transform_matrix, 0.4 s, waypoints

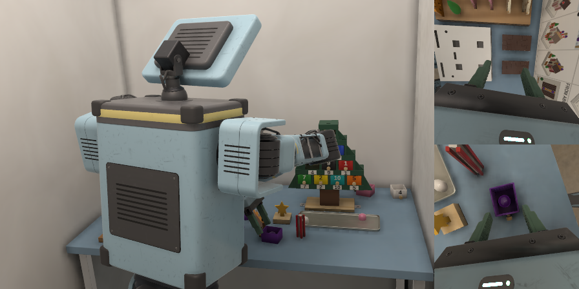R 302 -80 46, 5 -43 -90, -99 -12 0, 62. L 343 230 192, -4 31 -95, 99 12 0, 62. Base. Camera -937 -794 765, 78 55 -28, 55 -83 -8
right matrix: 0.112 -0.992 0.052 0.302 -0.896 -0.124 -0.426 -0.080 0.429 0.001 -0.903 0.046; gripper: 0.062
left matrix: -0.116 0.992 -0.041 0.343 0.943 0.123 0.309 0.230 0.311 -0.003 -0.950 0.192; gripper: 0.062
base: 0.000 0.000 0.000

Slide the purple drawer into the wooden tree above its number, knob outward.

right matrix: 0.115 -0.992 0.054 0.303 -0.896 -0.127 -0.425 -0.085 0.428 0.000 -0.904 0.024
left matrix: -0.115 0.992 -0.041 0.343 0.943 0.122 0.309 0.230 0.312 -0.003 -0.950 0.192
